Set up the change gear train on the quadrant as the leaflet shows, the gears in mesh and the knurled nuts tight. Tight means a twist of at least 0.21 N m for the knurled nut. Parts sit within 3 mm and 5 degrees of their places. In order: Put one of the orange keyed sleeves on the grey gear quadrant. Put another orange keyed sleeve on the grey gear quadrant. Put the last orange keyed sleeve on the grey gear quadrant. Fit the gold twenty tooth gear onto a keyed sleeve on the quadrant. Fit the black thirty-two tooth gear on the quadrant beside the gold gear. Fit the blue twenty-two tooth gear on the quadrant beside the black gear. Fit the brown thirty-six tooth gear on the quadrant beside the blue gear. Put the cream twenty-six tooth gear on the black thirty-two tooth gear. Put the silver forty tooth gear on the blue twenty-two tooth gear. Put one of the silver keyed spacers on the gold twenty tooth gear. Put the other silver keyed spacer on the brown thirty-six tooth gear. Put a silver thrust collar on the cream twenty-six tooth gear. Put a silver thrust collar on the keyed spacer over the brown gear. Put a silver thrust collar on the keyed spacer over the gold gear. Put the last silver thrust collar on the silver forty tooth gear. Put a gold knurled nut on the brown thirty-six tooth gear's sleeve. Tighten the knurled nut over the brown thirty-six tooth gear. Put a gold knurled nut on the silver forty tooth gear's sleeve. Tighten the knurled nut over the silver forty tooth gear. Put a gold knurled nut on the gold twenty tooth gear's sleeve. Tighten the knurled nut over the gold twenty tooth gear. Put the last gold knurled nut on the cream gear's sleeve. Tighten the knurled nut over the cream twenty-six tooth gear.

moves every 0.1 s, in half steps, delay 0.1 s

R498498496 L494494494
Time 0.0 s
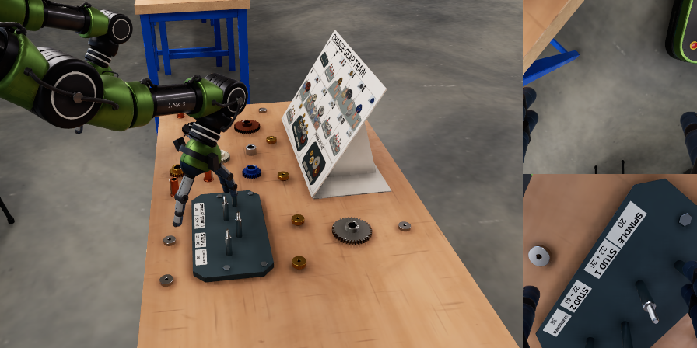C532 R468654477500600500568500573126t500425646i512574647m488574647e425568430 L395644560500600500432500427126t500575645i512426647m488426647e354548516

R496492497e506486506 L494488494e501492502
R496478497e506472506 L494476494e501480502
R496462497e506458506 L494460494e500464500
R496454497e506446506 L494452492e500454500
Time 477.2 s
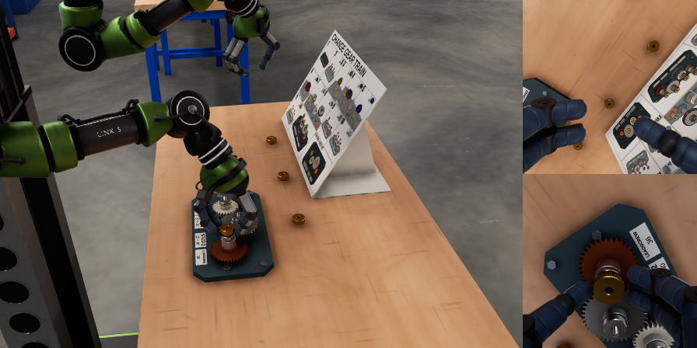C532 R481649451499600499403499526033t500474645i512525646m488524646e392581412 L494607543499600500579500561038t500528630i512473630m488473631e401587540

R503496501503436496500
hold
R500498500
hold
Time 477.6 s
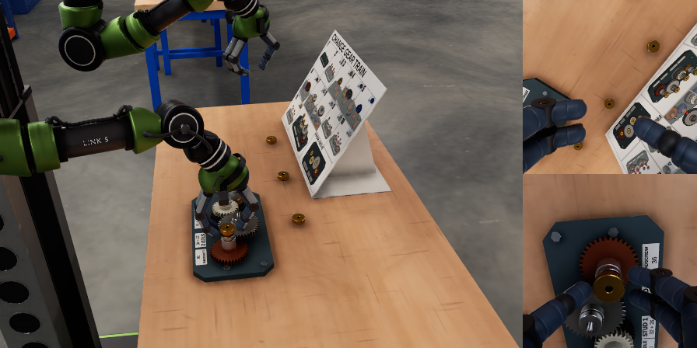C532 R481649451500600500401500484033t500474645i512525646m488524646e386580414 L494607544500600500579500561038t500528630i512473630m488473631e401587540

hold
hold
Rt500504500i500496500m500496500
hold
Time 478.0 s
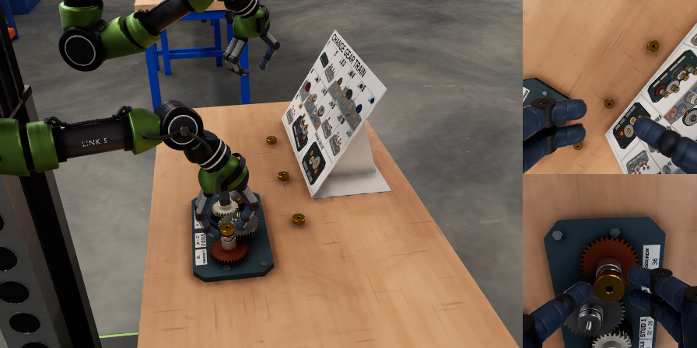C532 R481649451500600500402500482033t500474645i512524646m488524646e386580414 L494607543500600500579500561038t500528630i512473630m488473631e401587540

Ri500496500m500496500
Rt500504500i500496500m500496500
Rt500499500i500496500m500496500
Ri500496500m500496500
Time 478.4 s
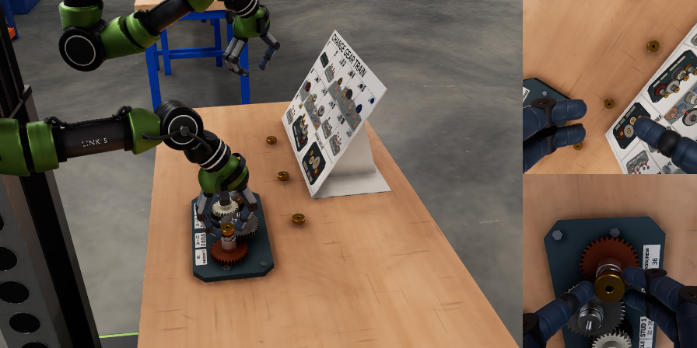C532 R482649451500600500402500482024t500478645i512520646m488520646e386580414 L494607544499600500579500561038t500528630i512473630m488473631e401587540

Ri500496500m500496500
Ri500501500m500496500
R500500500500514500500i500501500m500496500
R500500500500544500500m500499500
R500500500500574500500t500504499i500496499m500498499
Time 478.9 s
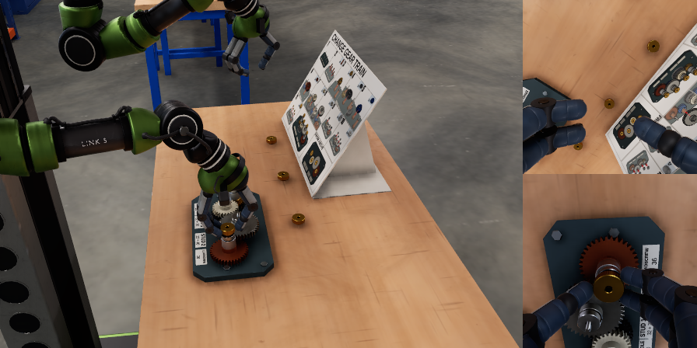C532 R481649451500600500401500484023t500476645i512518647m488515647e386580414 L494607543500600500579500561038t500528630i512473630m488473631e401587540

R500500500499592498500t500507498i500493498m500495498
R502500499499602498500t500505499i500495499m500496499
R502500499499604498500t500506499i500496499m500496499
R500500500499606498500t500507498i500496499
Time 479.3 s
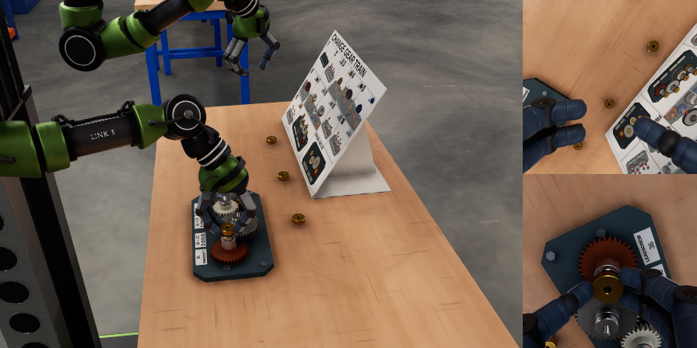C532 R481649451499600500404499526020t500478645i512516646m488514646e391581411 L494607544499600500579500561038t500528630i512473630m488473631e401587540

R499500498499604498500t500508498i500494498m500494498
R497500499497604499500t500507498
R497500499497604499500t500508498i500493498
R497500499498606501500m500494498
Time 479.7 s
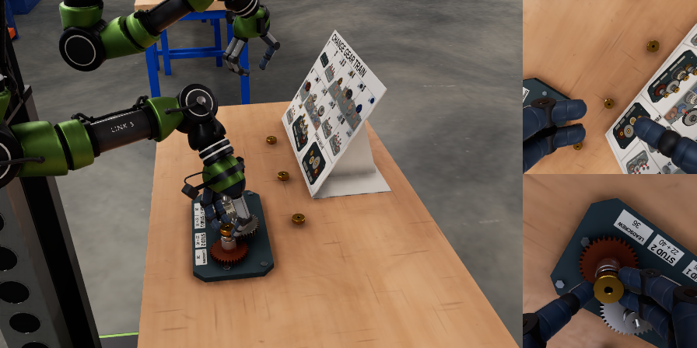C532 R482649451500600501433500574019t500478645i512516646m488514646e400584414 L494607544499600500579500561038t500528630i512473630m488473631e401587540

R497500499498606501500
R496498500498590501500m500494498
R496498500498560501500t500509497i500493498m500493498
Rt500511496i500492497m500492497
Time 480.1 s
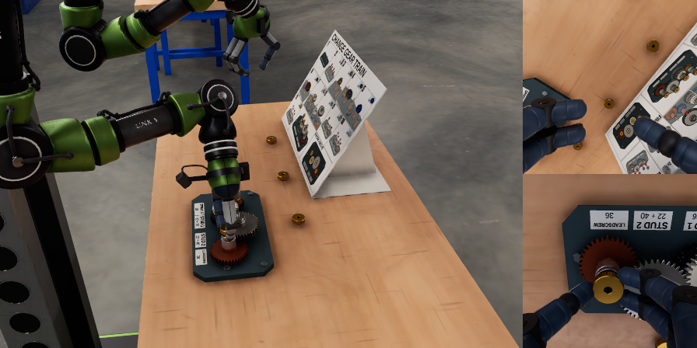C532 R482649451501600500483500599019t500478645i512516646m488514646e407586420 L494608544499600500579500561038t500528630i512473630m488473631e401587540

Rt500512496i500491497
Rm500492497
hold
hold
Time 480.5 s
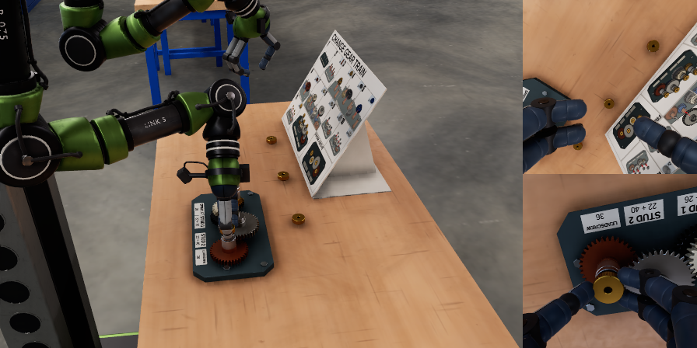C532 R482649451501600499497501600019t500479645i512515646m488513646e409587421 L494608543499600500579500561038t500528630i512473630m488473631e401587540

Rt500507498i500495498m500495498
Rt500501500i500499500m500499500
Rt500499500i500501500m500501500
Rt500497500i500503500m500503500
Rt500497500i500504500m500504500
Rt500497500i500504500m500504500
Rm500503500
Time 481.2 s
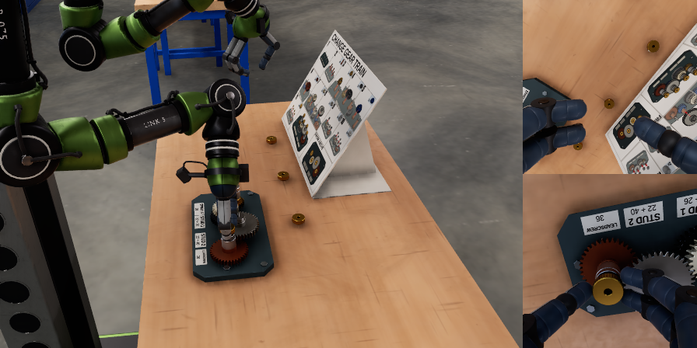C532 R482649451500600499497501600026t500475645i512519646m488517646e409587421 L494607544500600500579500561038t500528630i512473630m488473631e401587540

Rt500501500i500503500m500503500
Ri500504500m500505500
Rt500501500m500505500
R497500499500482500500
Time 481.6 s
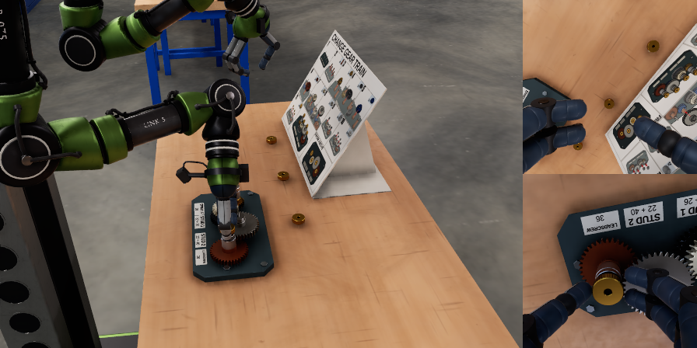C532 R482649451500600499496501600030t500475645i512523646m488521646e409587421 L494607544499600500579500561038t500528630i512473630m488473631e401587540

R497500499500446500500
R497500499500412500500
R497498499500390500500
R499498498500380500500
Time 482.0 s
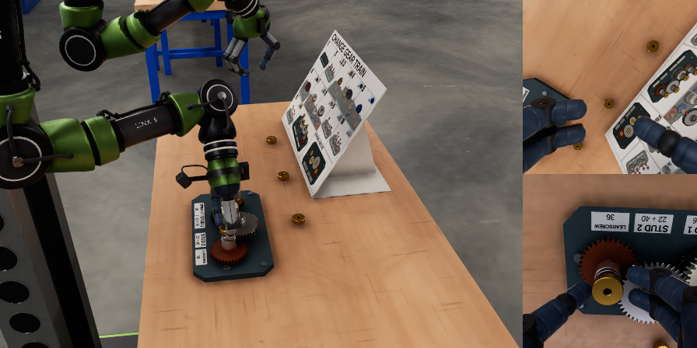C532 R482649451500600499468500595032t500475645i512524646m488524646e407586419 L494608544499600500579500561038t500528630i512473630m488473631e401587540

R499498498502376499500
R499496498501376497500
R499496498501376497500
R500496500501378497500
